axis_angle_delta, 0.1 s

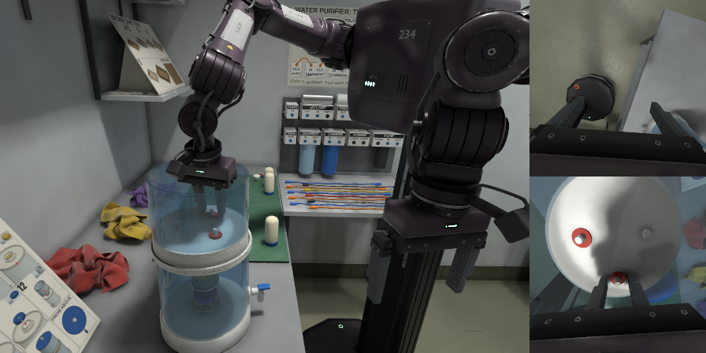R 523 -82 1017, -13 -12 -98, 69 -73 0, 34. L 383 300 1047, 0 0 -100, 94 -33 0, 110. Base. Camera 726 469 1322, -48 -80 -36, -86 50 3

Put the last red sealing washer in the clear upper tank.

right position: 0.1 0.0 3.4; rotation: 0.54 -0.83 -0.11 0.1
left position: 0.0 0.0 0.0
base: 0.0 0.0 0.0
